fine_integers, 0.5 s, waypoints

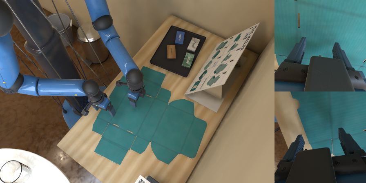R 273 -132 842, 14 0 -99, 99 0 14, 90. L 392 1 833, 0 0 -100, 0 -100 0, 70. Base. Camera 667 -453 1912, -24 41 -88, 90 44 -4
27309,-13233,84194,21460,21522,1516,9000,39161,140,83288,31411,1,14,7000,0,0,0

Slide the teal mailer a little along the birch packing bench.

27313,-13242,84208,21474,21514,1515,9000,39194,122,81367,31416,1,-2,7000,8,-2,0
